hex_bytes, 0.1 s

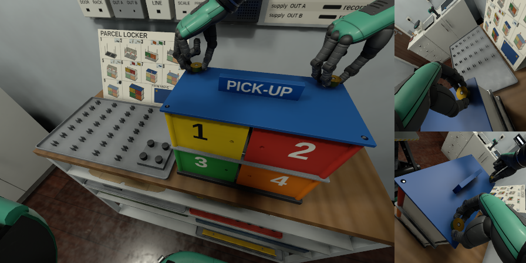R 275 188 310, 0 100 0, -100 0 -4, 20, tips 15 28 124, 25 63 125, 6 63 125, -10 40 59, -21 40 54. L -9 188 391, 0 100 0, 99 0 -13, 20, tips 15 -29 124, 24 -64 125, 6 -64 125, -10 -41 58, -21 -40 53. Base. Head 15 40. Camera 479, -3 74 67, 100 4 0

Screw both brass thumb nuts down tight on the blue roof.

8097FE7FF81A802A49F1D8008008008008008008008008008008008007FC80A7EF800800800801800A3AF1B8008008008008008008008008008027F87ED7FA7F37F7800800800800800
